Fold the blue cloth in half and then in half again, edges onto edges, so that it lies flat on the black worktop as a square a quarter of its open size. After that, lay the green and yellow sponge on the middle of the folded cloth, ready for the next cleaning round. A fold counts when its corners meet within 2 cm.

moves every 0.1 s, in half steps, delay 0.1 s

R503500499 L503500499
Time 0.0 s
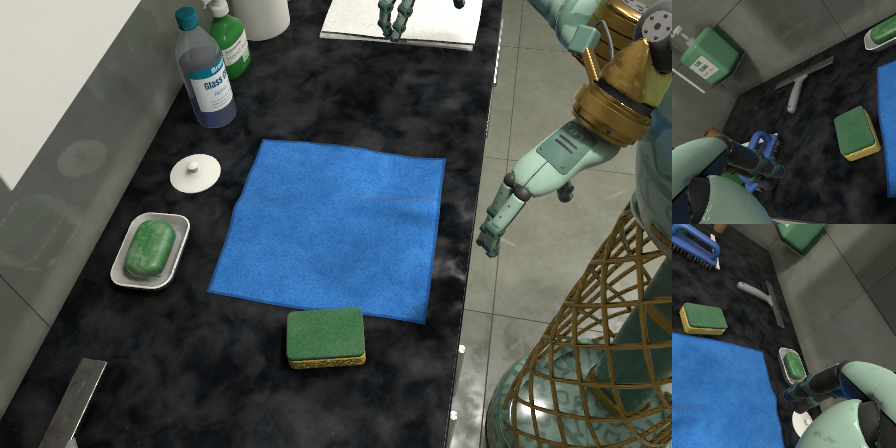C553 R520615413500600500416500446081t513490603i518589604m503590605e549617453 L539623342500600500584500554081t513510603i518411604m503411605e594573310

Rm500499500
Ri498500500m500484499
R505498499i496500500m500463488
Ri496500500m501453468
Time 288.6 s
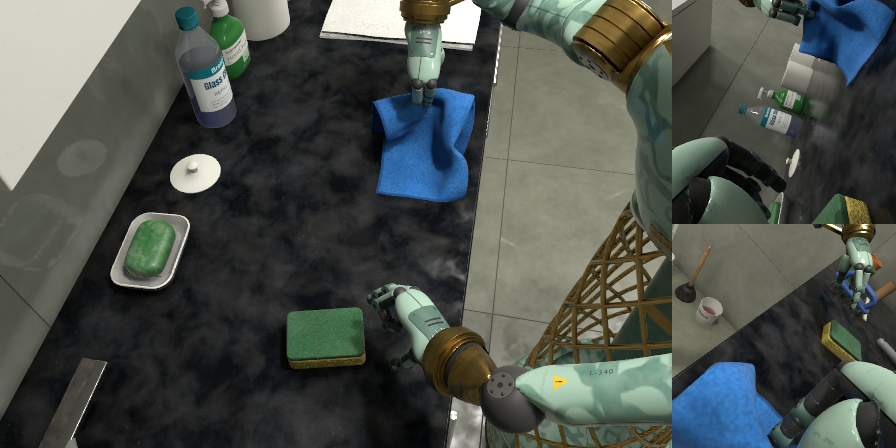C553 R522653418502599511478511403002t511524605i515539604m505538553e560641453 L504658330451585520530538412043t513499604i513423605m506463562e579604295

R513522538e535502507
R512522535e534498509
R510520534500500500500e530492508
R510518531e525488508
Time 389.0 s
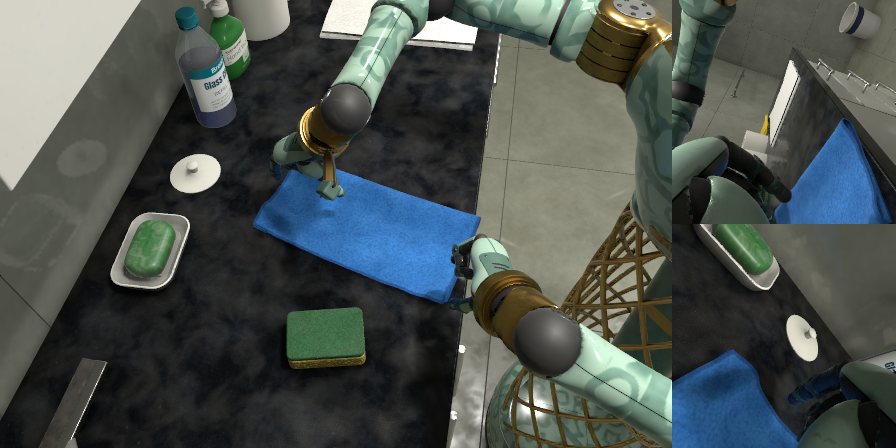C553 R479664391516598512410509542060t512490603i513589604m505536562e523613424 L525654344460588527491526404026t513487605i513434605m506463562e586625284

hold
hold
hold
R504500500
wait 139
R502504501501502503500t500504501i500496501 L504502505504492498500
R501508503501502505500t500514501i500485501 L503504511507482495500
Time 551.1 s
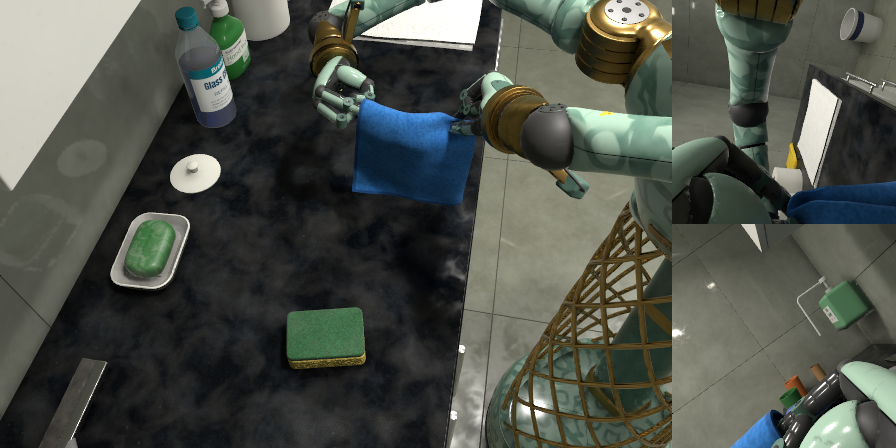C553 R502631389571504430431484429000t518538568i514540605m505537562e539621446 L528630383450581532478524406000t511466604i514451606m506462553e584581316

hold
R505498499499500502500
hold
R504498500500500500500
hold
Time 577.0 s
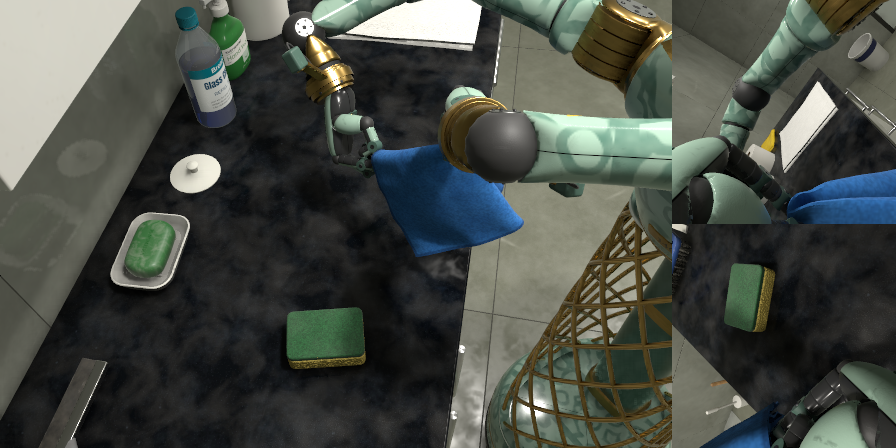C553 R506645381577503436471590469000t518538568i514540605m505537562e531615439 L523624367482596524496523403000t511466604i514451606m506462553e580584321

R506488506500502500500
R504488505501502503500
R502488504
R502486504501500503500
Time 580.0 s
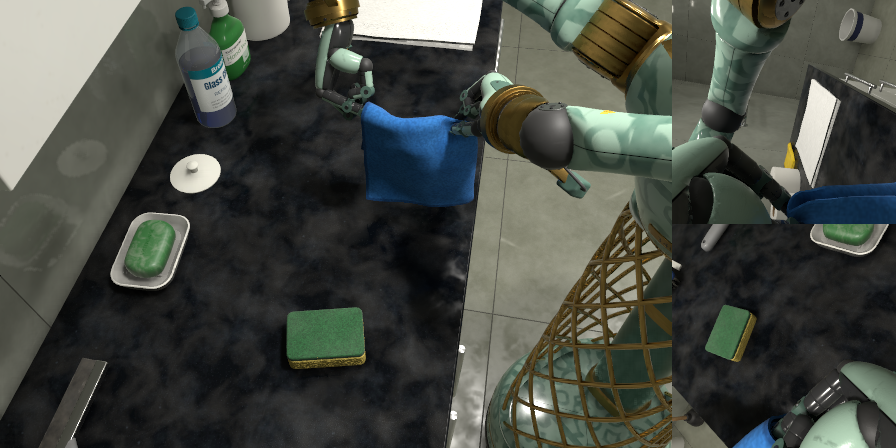C553 R502630389569541440440578485000t518538568i514540605m505537562e535611443 L528630383451581532478524405000t511466604i514451606m506462553e584581317

R504500498 L504500498
hold
hold
hold
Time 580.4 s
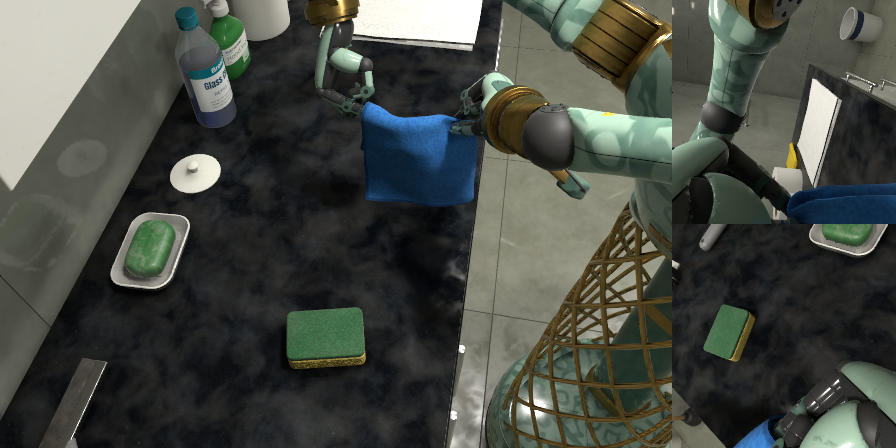C553 R502630389569541440440578485000t518538568i514540605m505537562e535611442 L528630383450581532478524406000t511466604i514451606m506462553e584581316

hold
hold
hold
hold
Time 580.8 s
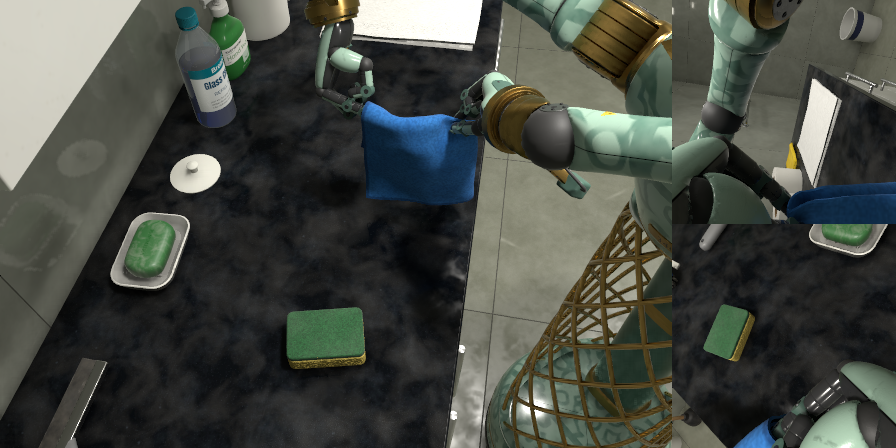C553 R502630389569541440440578485000t518538568i514540605m505537562e535611442 L528630383450581532478524405000t511466604i514451606m506462553e584581316

hold
hold
hold
hold
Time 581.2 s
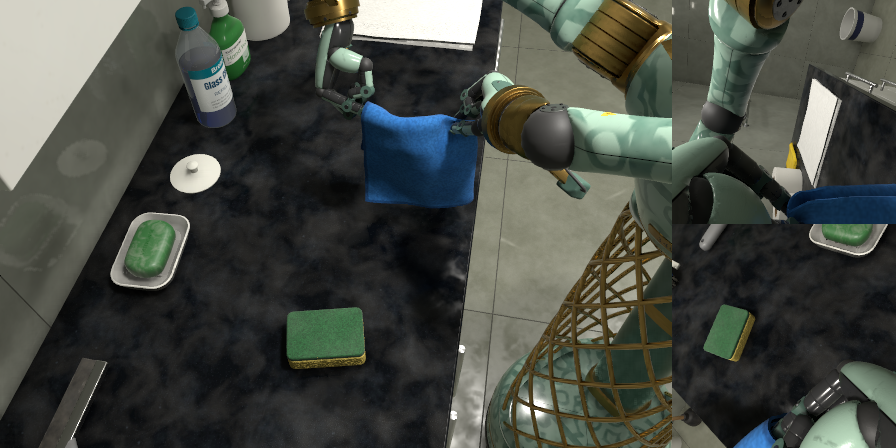C553 R502630389569541440440578485000t518538568i514540605m505537562e535611442 L528630383450581532478524405000t511466604i514451606m506462553e584581316

hold
hold
hold
hold
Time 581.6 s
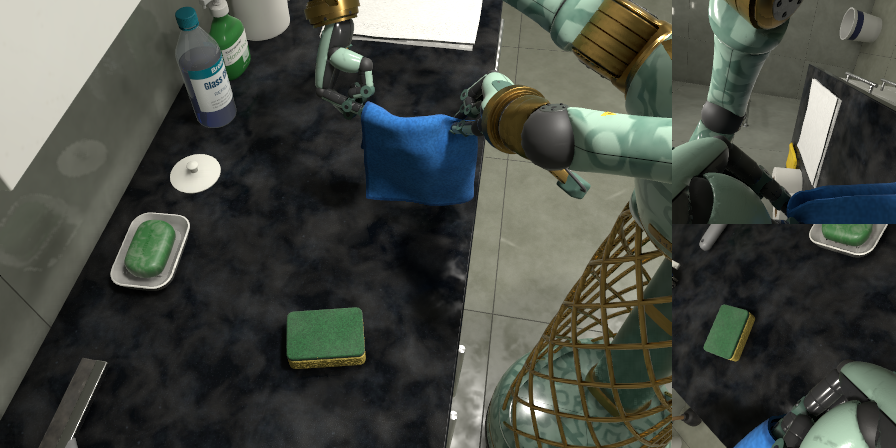C553 R502630389569541440440578485000t518538568i514540605m505537562e535611442 L528630383450581532478524405000t511466604i514451606m506462553e584581316

hold
hold
hold
hold
hold
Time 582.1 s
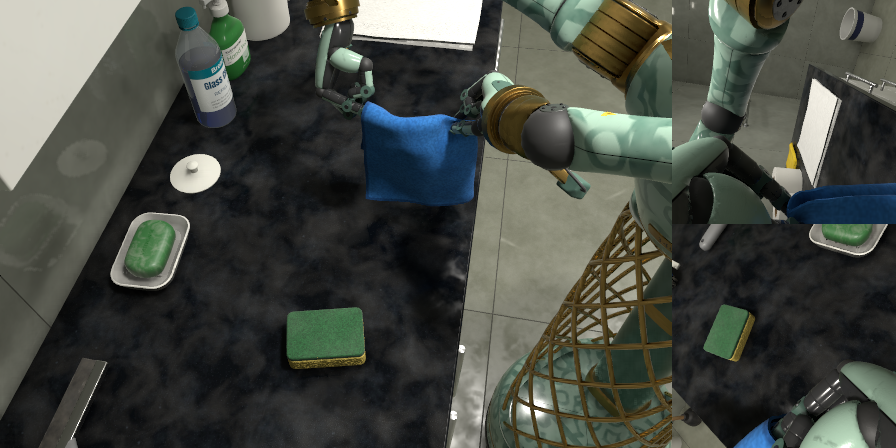C553 R502630389569541440440578485000t518538568i514540605m505537562e535611442 L528630383450581532478524405000t511466604i514451606m506462553e584581316

R505500499495498504500
R505500499489496507500
R504500500482496508500
R504500500477496512500
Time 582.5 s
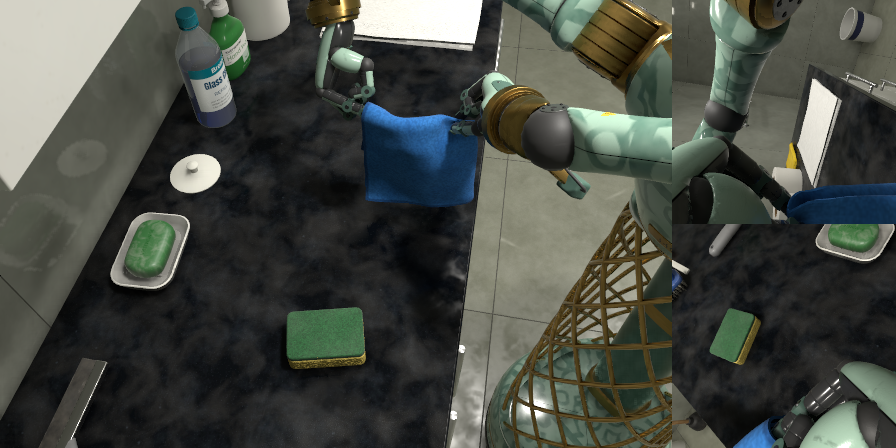C553 R502630389568540439438575479000t518538568i514540605m505537562e536612443 L528630383450581532478524406000t511466604i514451606m506462553e584581316

R504502500473494514500
R504502500470494515500
R504502500468494516500
R504500500468494516500
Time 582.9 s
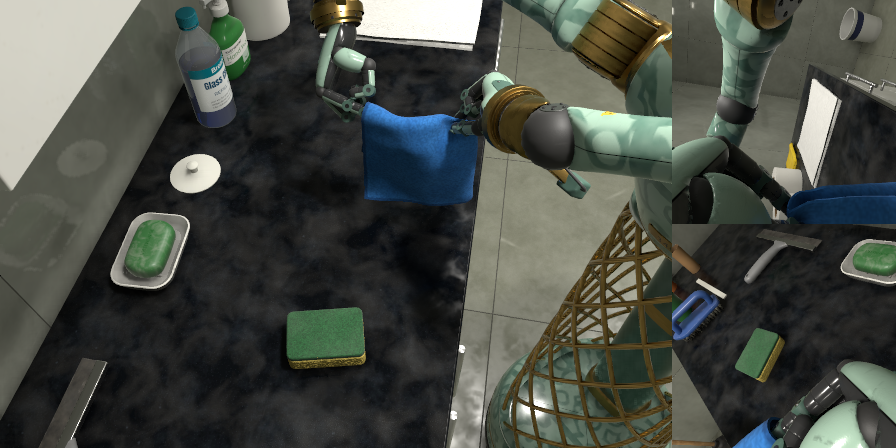C553 R502631389567533434432562462000t518538568i514540605m505537562e539616447 L528630383450581532478524405000t511466604i514451606m506462553e584581316

R504500500469494517500
R505502499469492517500
R505502499469492514500
R503502499469494514500
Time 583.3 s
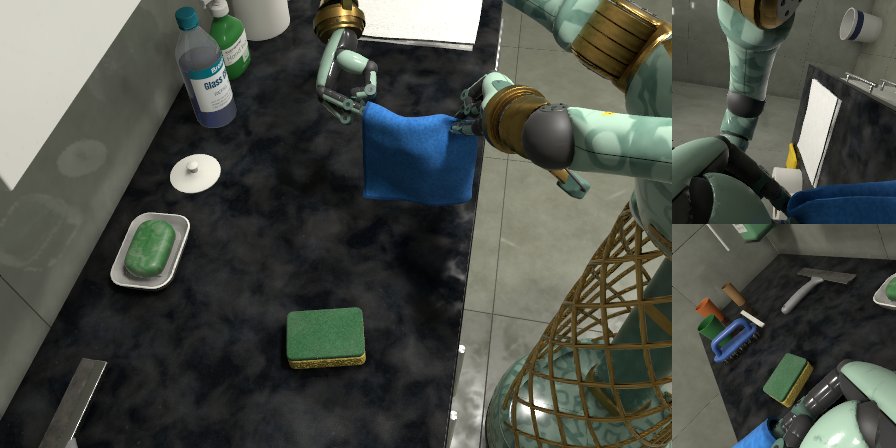C553 R503631389568525431428543445000t518538568i514540605m505537562e542620449 L528630383450581532478524405000t511466604i514451606m506462553e584581316

R503500499469494517500
R505500499469494517500
R505502499469494517500
R504502498469494517500
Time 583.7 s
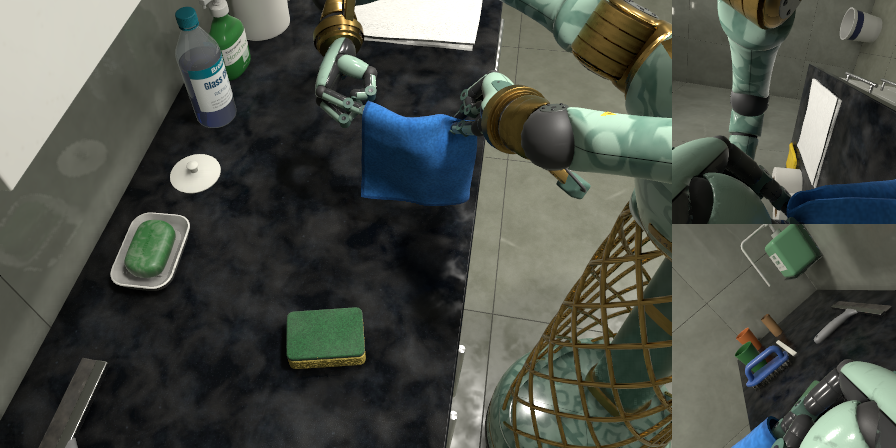C553 R502631389568516429427520434000t518538568i514540605m505537562e543621450 L528630383450581532478524405000t511466604i514451606m506462553e584581316

R504500498469494517500
R504500498469494517500
R505500499473496514500
R505500499477498512500
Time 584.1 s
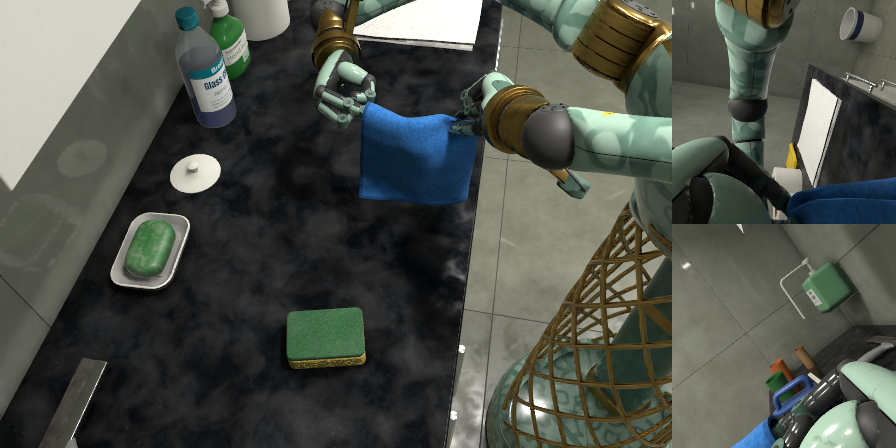C553 R502631389570508429429495430000t518538568i514540605m505537562e541620448 L528630383450581532478524405000t511466604i514451606m506462553e584581316

R505498499483498509500
R505498499490498506500
hold
hold
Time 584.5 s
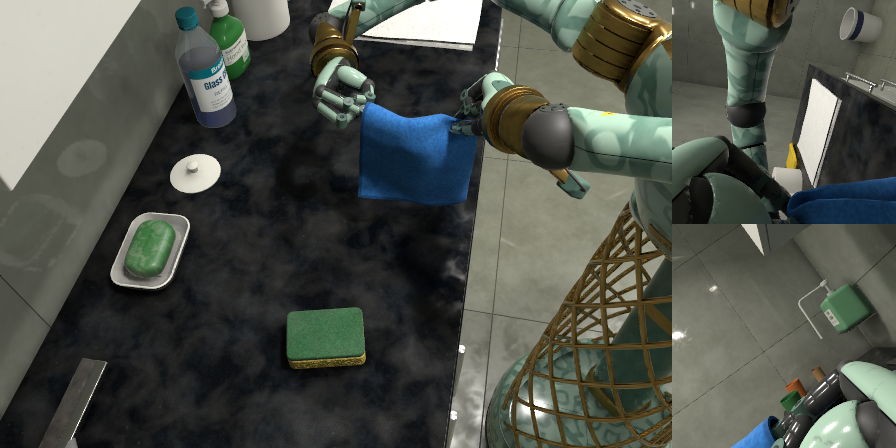C553 R502631389570504429431484430000t518538568i514540605m505537562e539620446 L528630383450581532478524405000t511466604i514451606m506462553e584581316

hold
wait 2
R507498500500498500500
hold
hold
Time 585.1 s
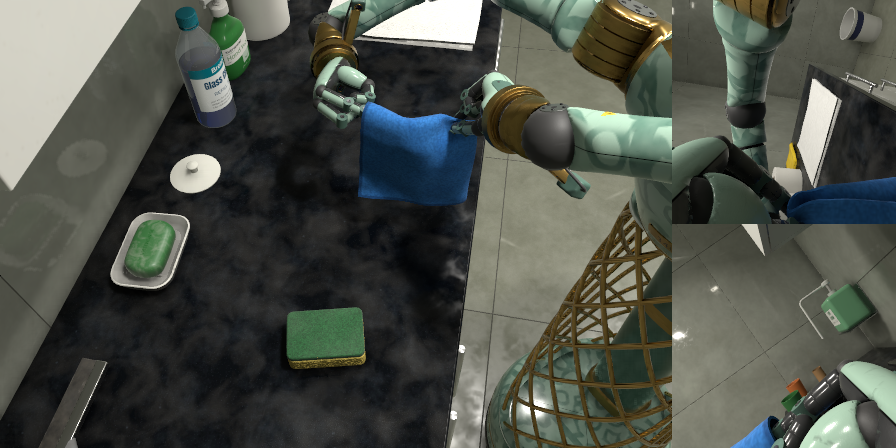C553 R502631389571504430431484429000t518538568i514540605m505537562e538620446 L528630383450581532478524405000t511466604i514451606m506462553e584581316

hold
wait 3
R511502516502502501500 L510504518505500499500
R517506538502504501500 L515508537511502497500
R523508553502506501500 L517512550515502497500
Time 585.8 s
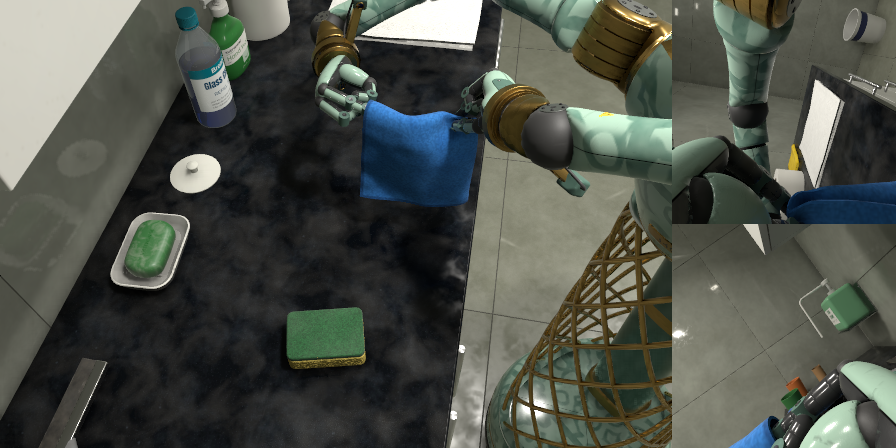C553 R503632391570505429431484430000t518538568i514540605m505537562e539620447 L529631386451580534478527406000t511466604i514451606m506462553e583582316

R524510558503506502500 L519512555518500497500
R523510560504506500500 L520512556519500495500
R522510557504506500500 L521514554519502495500
R523510553506506501500 L519512551518502497500
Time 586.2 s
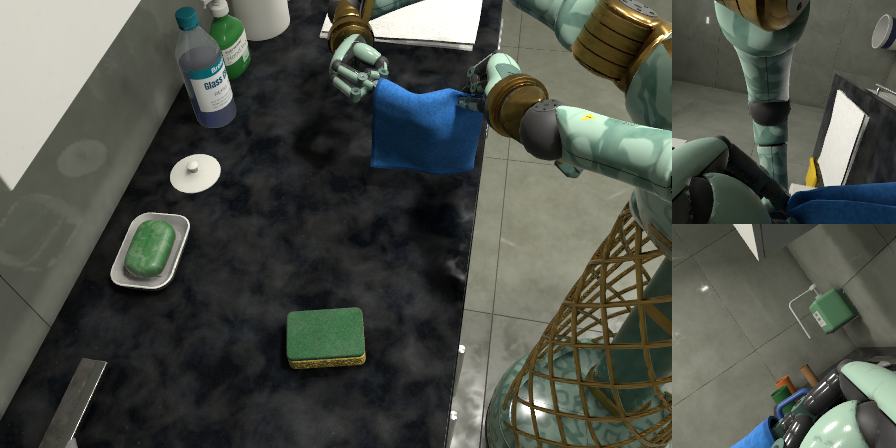C553 R507634404567507426427485433000t518538568i514540605m505537562e547624452 L532634398454577545478539411000t511466604i514451606m506462553e578588317

R519510546507506500500 L516512544515502497500
R514512527508504498500 L511516525511500497500
R509516505511504497500 L507522504505500499500
R502524480509504496500 L501526482
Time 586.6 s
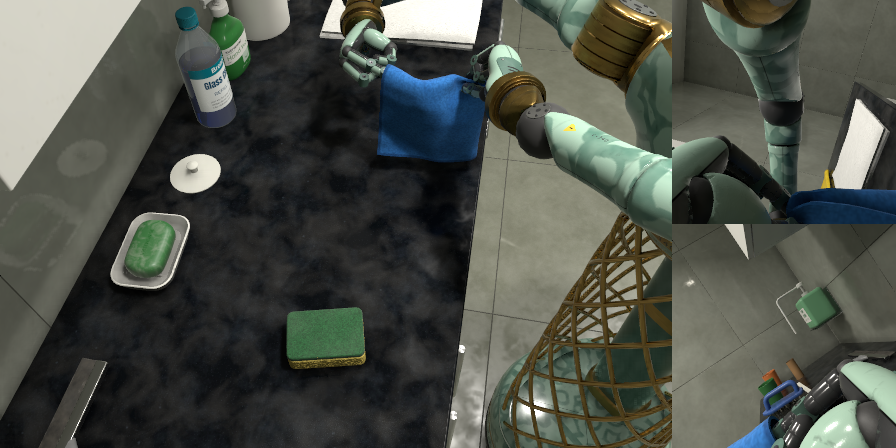C553 R509638413563511423424490436000t518538568i514540605m505537562e551626454 L534637407456573552479548415000t511466604i514450606m506462553e573598318

R498528464507502495500 L497528466496500502500
R493524452506500497500 L492528454492500502500
R492522447508500498500 L491524448489500503500
R491518444508498498500 L491520444489500503500
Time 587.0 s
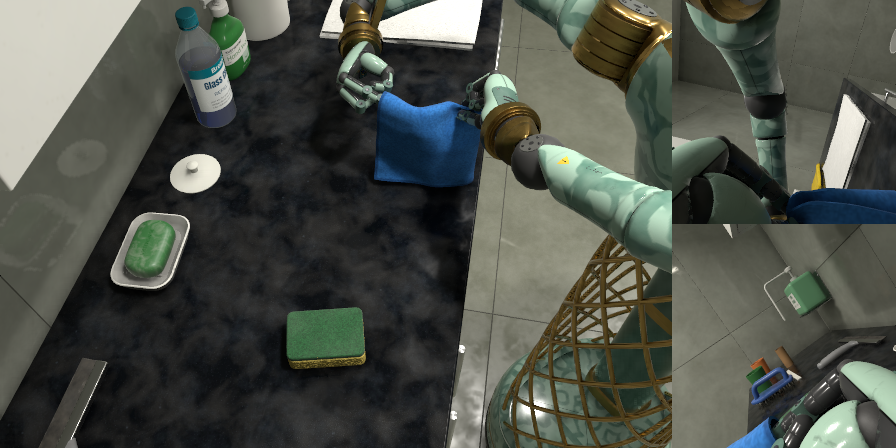C553 R507644405563513423423496436000t518538568i514540605m505537562e550626453 L532643399455574550478545413000t511466604i514450606m506462553e572601314

R490516441506498497500 L489518443489500503500
R490514438508500498500 L489518443489500503500
R489514440508500498500 L489516443489500503500
R490516441509500496500 L489518443489500503500
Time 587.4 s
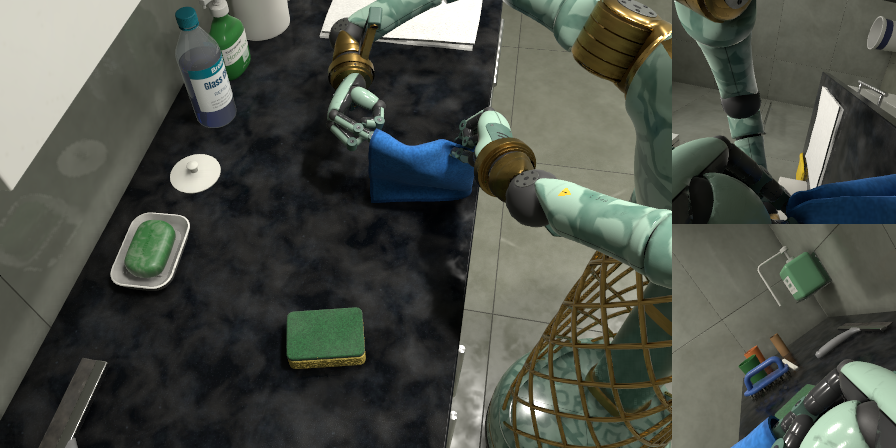C553 R504648392564516425424501435000t518538568i514540605m505537562e544623450 L529647386454577544477538410000t511466604i514450606m506462553e575598309

R491520444512500495500 L489522443489500503500
R492524447515500497500 L491526448490500501500e503496499
R491526448520502498500 L492528451490500501500e501498503
R492526451521504496500 L492528454491500504500e498504499
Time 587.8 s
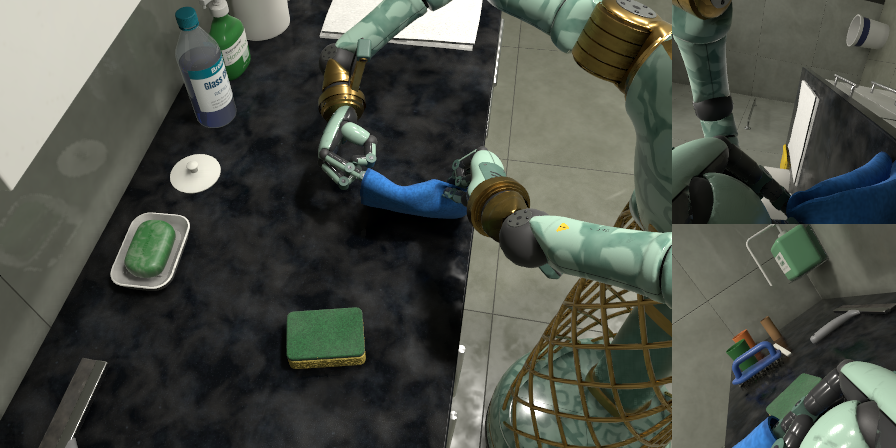C553 R501653380565522427425510435000t518538568i514540605m505537562e537620445 L526652374453579539476531408000t511466604i514450606m506462553e576597306

R492526454521504496500 L491528455491498504500
R493528457523504497500 L493530457492498502500
R494528459524506498500 L495532460493500500500
R494528462526508499500e480494474 L495532465493500500500
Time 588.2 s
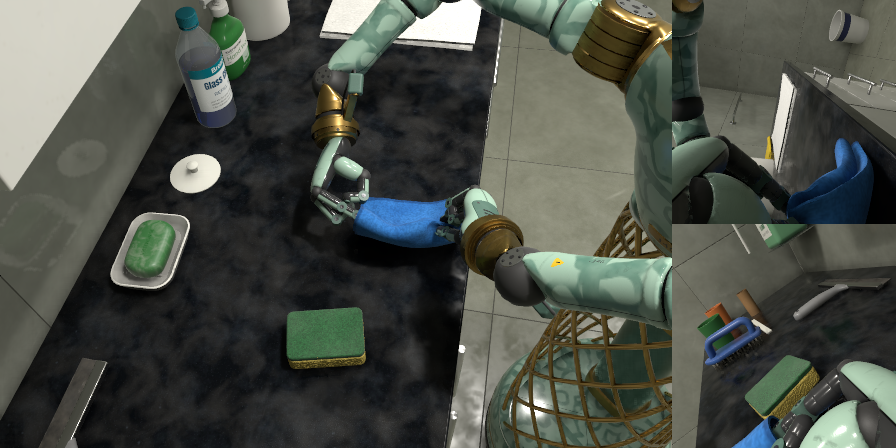C553 R498660370564532430423523440000t518538568i514540605m505537562e531617439 L523659364451580533476524406000t511466604i514451606m506462553e576598304

R497528466528508500500 L496532467494500503500e491514507
R497528470527508502500 L498532471494500503500e493516505
R499528474524508502500 L498532476
R500528477523508504500 L498530480496500500500
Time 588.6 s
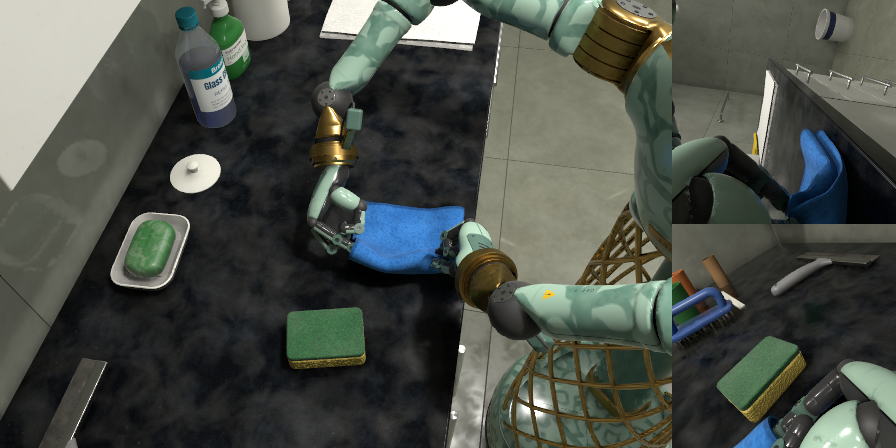C553 R496667363560545434420533450000t518538568i514540605m505537562e528614433 L522666358450581530475520405000t511466604i514451606m506462553e576601304

R500526479523508504500 L500530484
R499522486520506502500 L501526487497500501500
R502518489515504502500 L502520489
R503510495508504502500 L503510495499498502500
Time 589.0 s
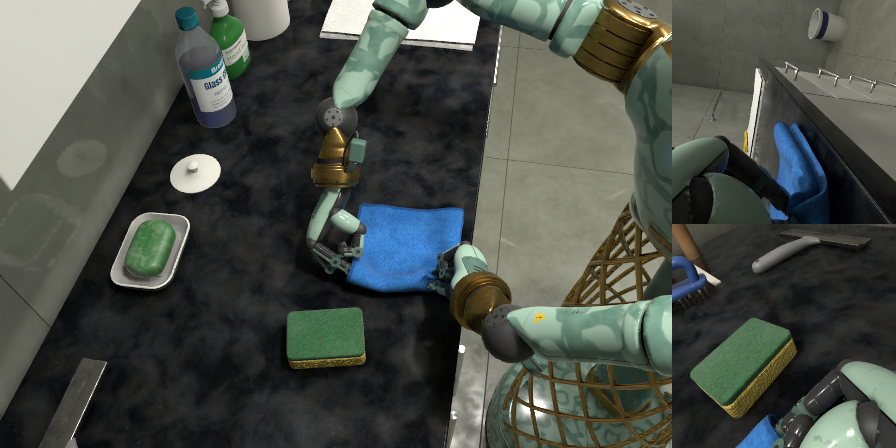C553 R495673359556556439417539459000t518538568i514540605m505537562e525611427 L521672354450582529475518405000t511466604i514451606m506462553e574605303

R505500499503502502500 L505502499
hold
R504498500
hold
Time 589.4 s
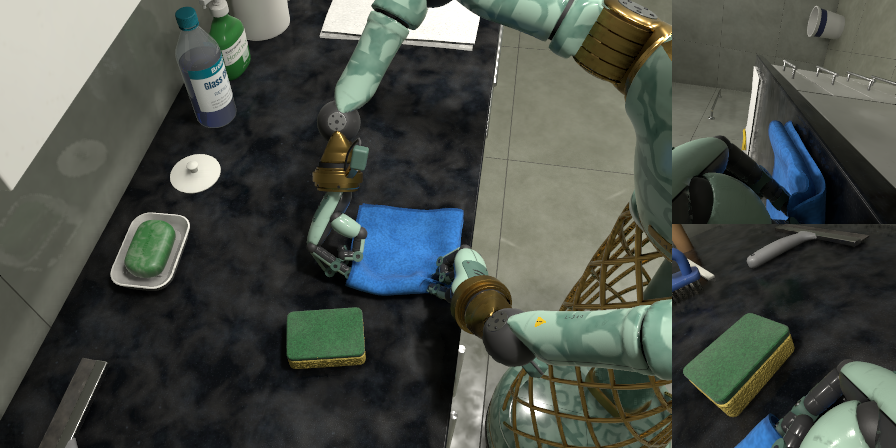C553 R495674359555558440416539461000t518538568i514540605m505537562e524609426 L521673354449582528476518405000t511466604i514451606m506462553e574606303

hold
R503498499
L503498499
hold
hold
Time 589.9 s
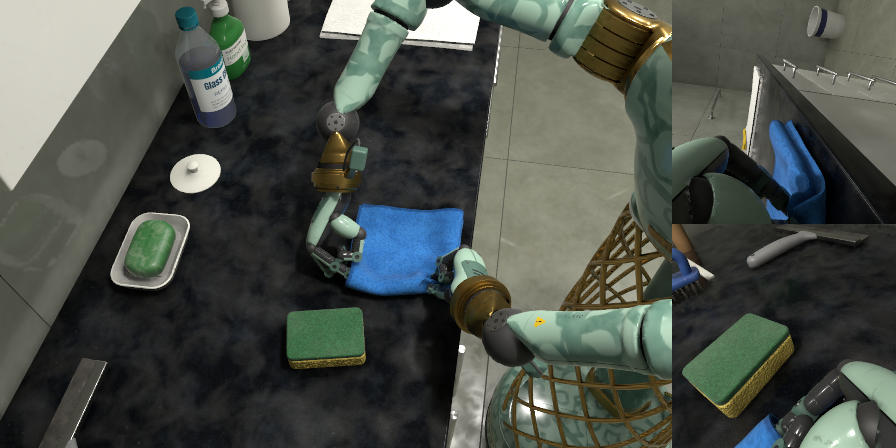C553 R495674358555558440417539461000t518538568i514540605m505537562e524609426 L521673354449582528476518405000t511466604i514451606m506462553e574606303

hold
R494494506
R486490512
R483488513 L503500499
R483486513
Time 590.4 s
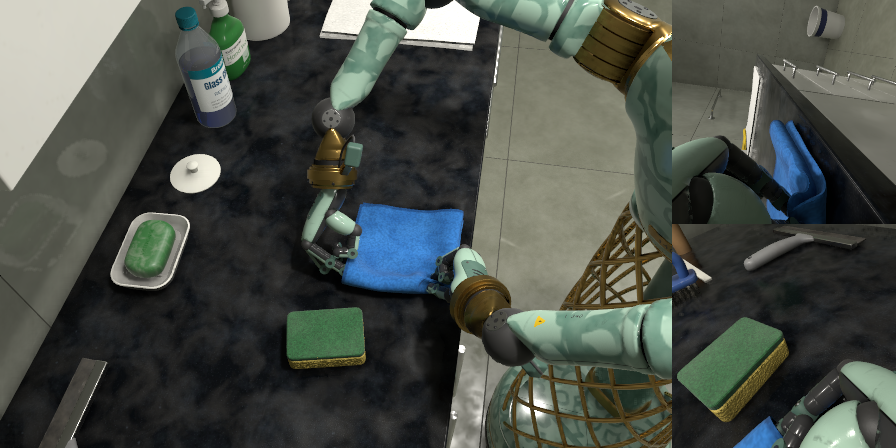C553 R493673360555558440417539461000t518538568i514540605m505537562e524610426 L521672354449582528476518405000t511466604i514451606m506462553e574606303

R480478511
R475470511
R474466513501494505500
R479468513506486510500
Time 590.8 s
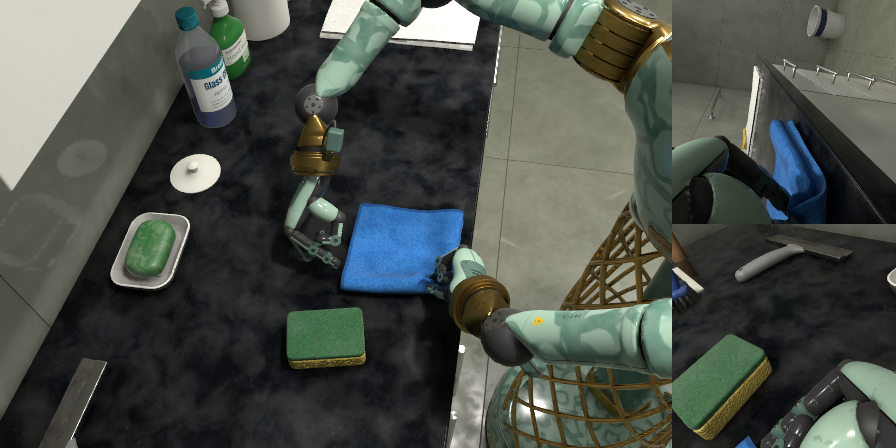C553 R487669363555558440417539461000t518538568i514540605m505537562e524609425 L520673354449582528476518405000t511466604i514451606m506462553e574606303

R488478512508480514500
R498486511509474519500
R502490508510472522500
R504492509510472522500
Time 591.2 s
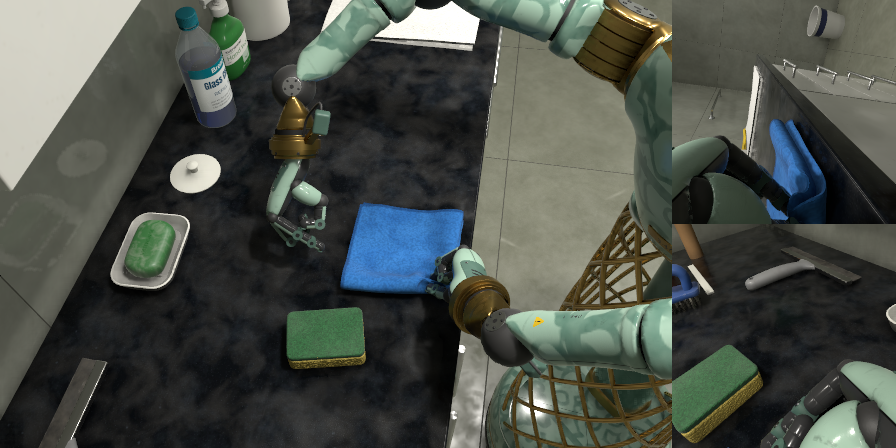C553 R483664366557567451419533451000t518538568i514540605m505537562e523607422 L520673354449582528476518405000t511466604i514451606m506462553e574606303

R504492509511472520500
R503490511511472520500
R504490509513472521500
R504492509513472521500
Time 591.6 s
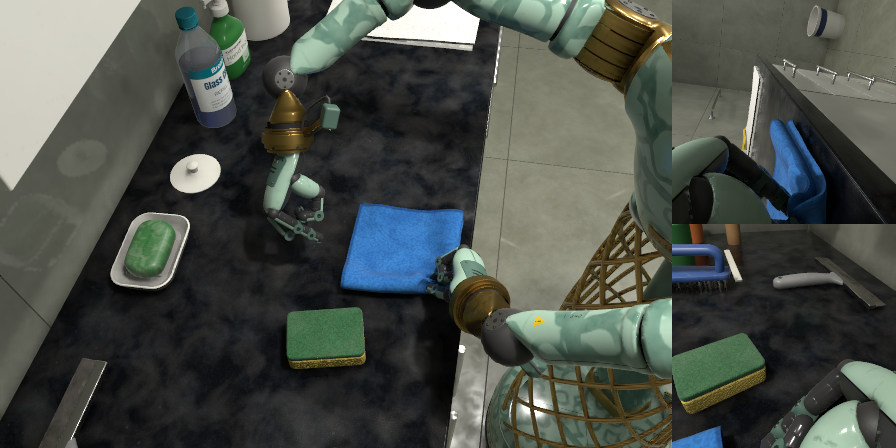C553 R483663368553579469427525437000t518538568i514540605m505537562e523606420 L520673354449582528476518405000t511466604i514451606m506462553e574606303

R506492510511472520500
R506492510510472522500
R506492510510472522500
R504492509511472520500
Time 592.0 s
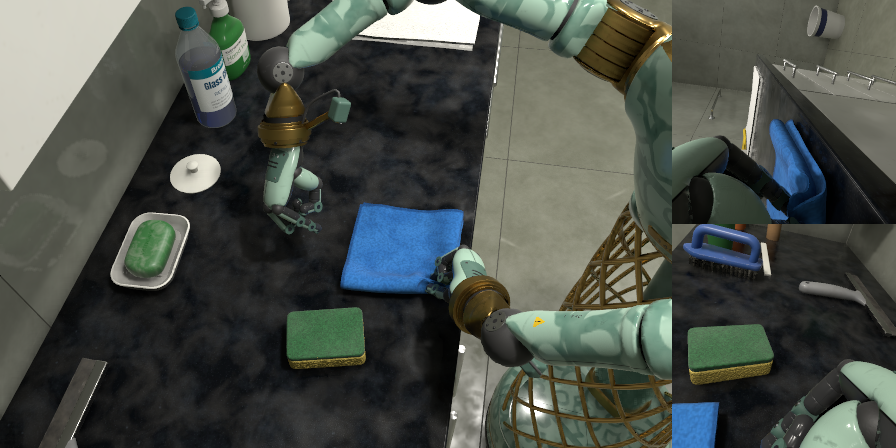C553 R482662371544589487438520424000t518538568i514540605m505537562e523603419 L520673354449582528476518405000t511466604i514451606m506462553e574606303

R506492510511472520500
R506494510511472520500
R506494510511472520500
R506494510510472522500
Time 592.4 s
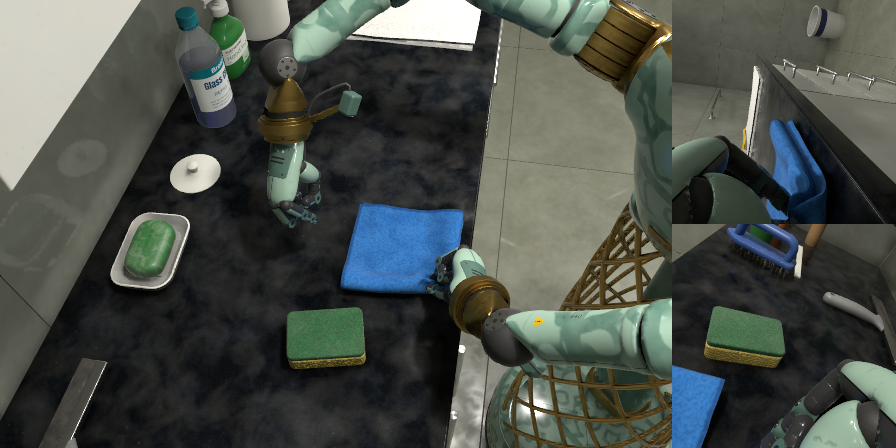C553 R481661374531595502452518414000t518538568i514540605m505537562e524601419 L520673354449582528476518405000t511466604i514451606m506462553e574606303

R507494511506472522500
R506496513501472522500
R507500516496472523500
R508502514491474523500
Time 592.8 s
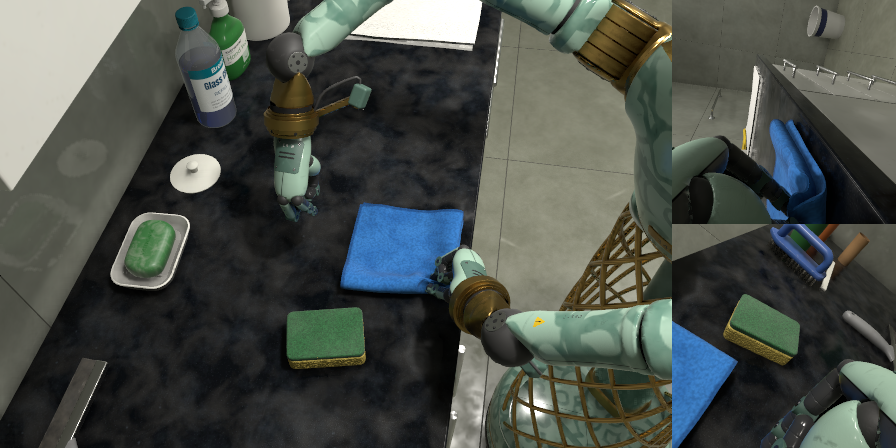C553 R481660377513598512469515406000t518538568i514540605m505537562e526599422 L520673354449582528476518405000t511466604i514451606m506462553e574606303

R510504515489474523500
R509504517487474522500
R507504516487474522500
R508504514487476522500
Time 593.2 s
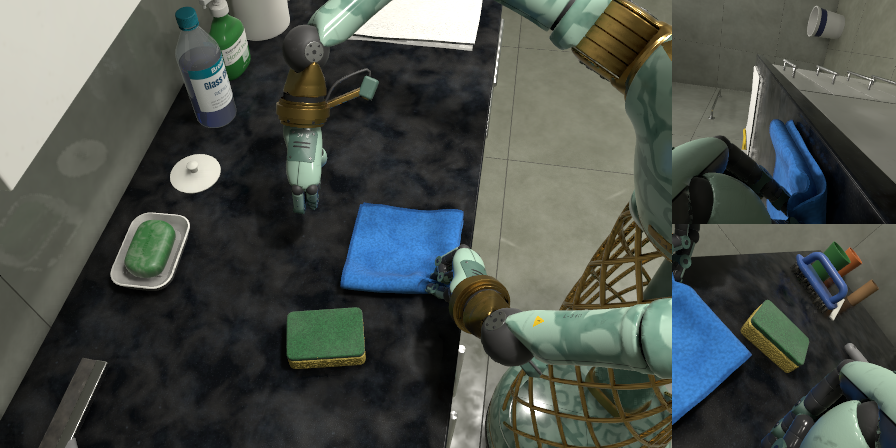C553 R481661380494600504487503401000t518538568i514540605m505537562e529603431 L520673354449582528476518405000t511466604i514451606m506462553e574606303

R510506515487476522500
R509506517485474521500
R509506517485474521500
R507504516487474522500
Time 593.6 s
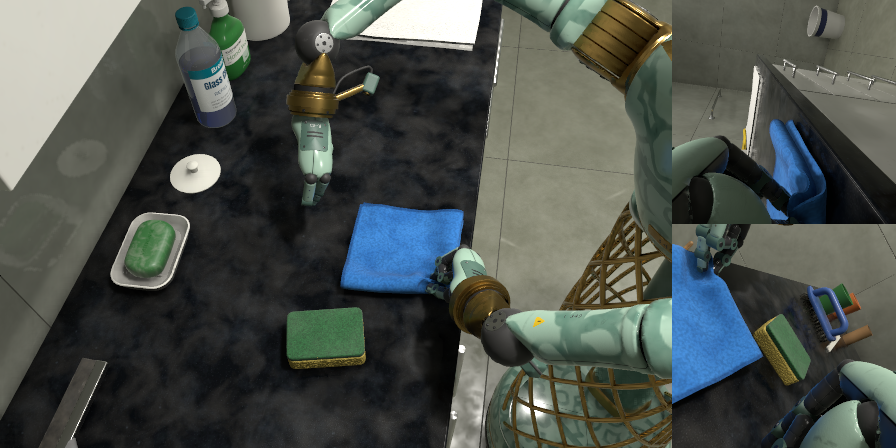C553 R481662383478597491507492401000t518538568i514540605m505537562e532609438 L520673354449582528476518405000t511466604i514451606m506462553e574606303

R507506516487474522500
R507506516487474522500
R507506516487474522500
R507506516487474522500
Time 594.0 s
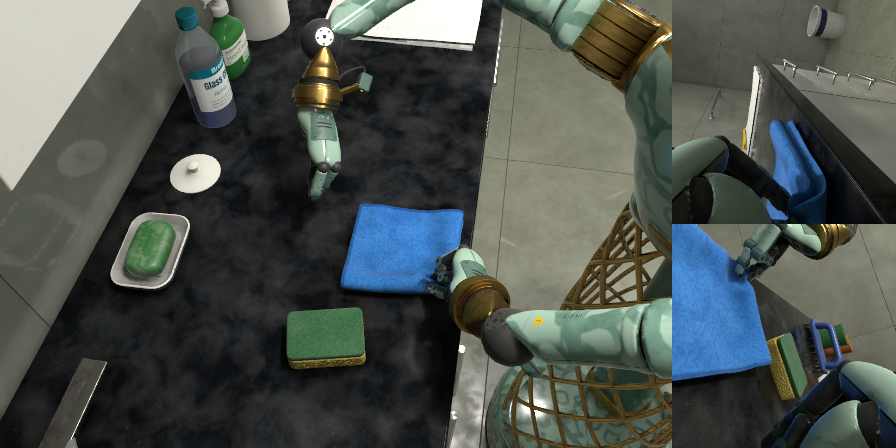C553 R481664386466591475528484405000t518538568i514540605m505537562e535615442 L520673354449582528476518405000t511466604i514451606m506462553e574606303

R509506517485474521500
R507506516485474521500
R505506515488474521500
R506504513488476521500
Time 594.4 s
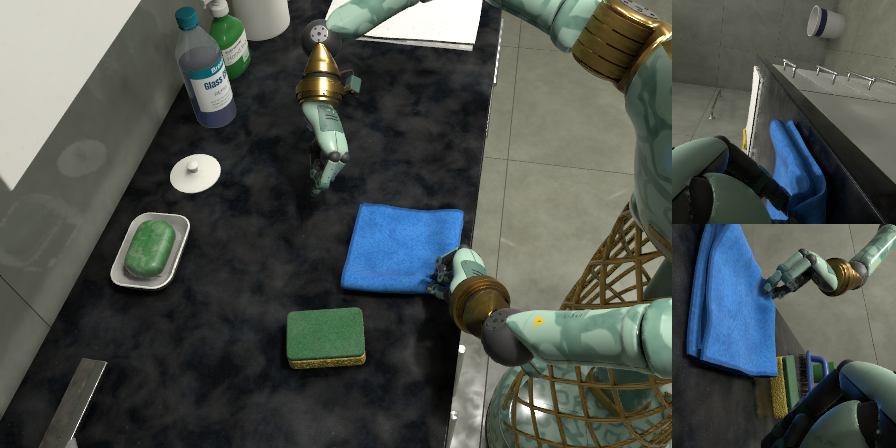C553 R481665389458581458548480415000t518538568i514540605m505537562e535617443 L520673354449582528476518405000t511466604i514451606m506462553e574606303

R506502510490482517500
R505502507493488512500
R505500503496492507500
R506500501497494505500
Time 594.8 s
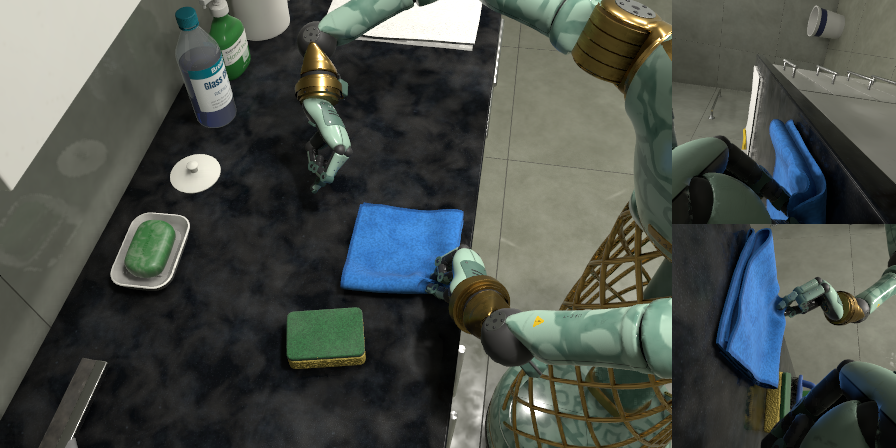C553 R481666391456572446562481424000t518538568i514540605m505537562e534618442 L520673354449582528476518405000t511466604i514451606m506462553e574606303

hold
hold
hold
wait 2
R509498501
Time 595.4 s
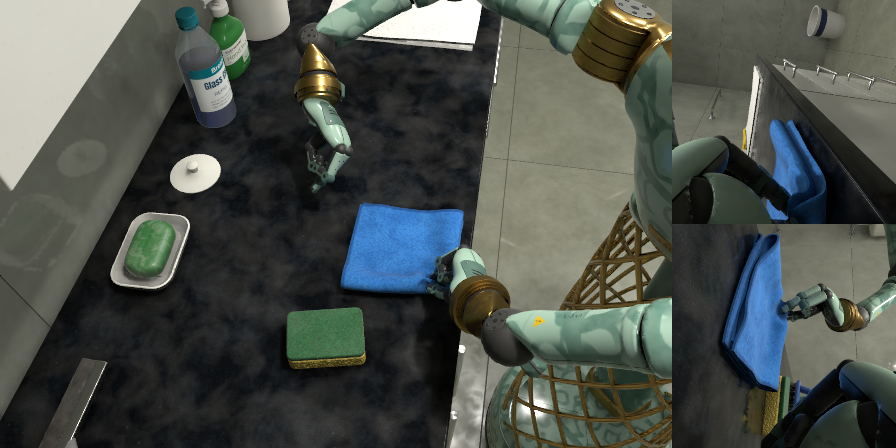C553 R481666391456570444564481426000t518538568i514540605m505537562e533618441 L520673354449582528476518405000t511466604i514451606m506462553e574606303

hold
hold
R505496499
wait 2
Rt499500506i499507502
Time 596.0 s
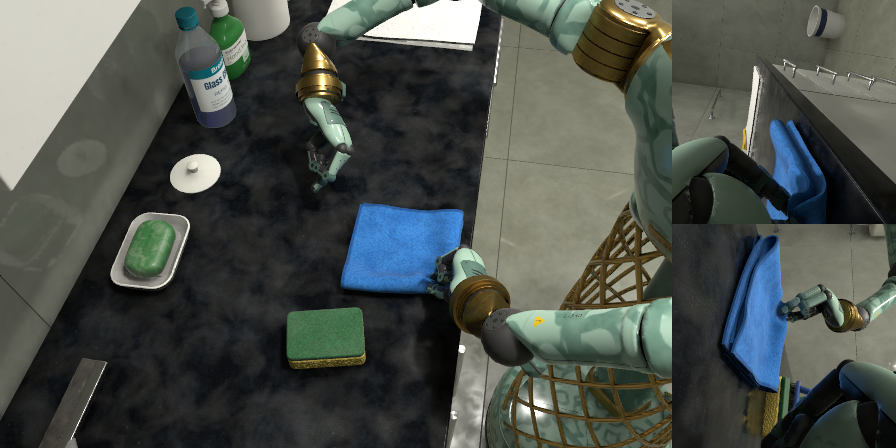C553 R481666392456570444564481426000t518538568i514540605m505537562e534618442 L520673354449582528476518405000t511466604i514451606m506462553e574606303

Rt498492524i498523504
Rt496472535i498539501
Rt496457529i500540498
Rt497461514i500528496
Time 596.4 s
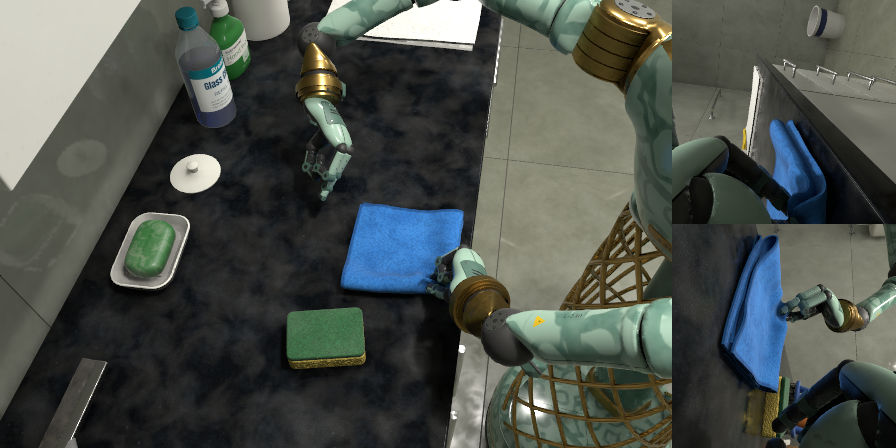C553 R481666392456570444564481426016t515524598i512567608m505537562e534618442 L520673354449582528476518405000t511466604i514451606m506462553e574606303

Rt498475501
Rt499489498
hold
hold
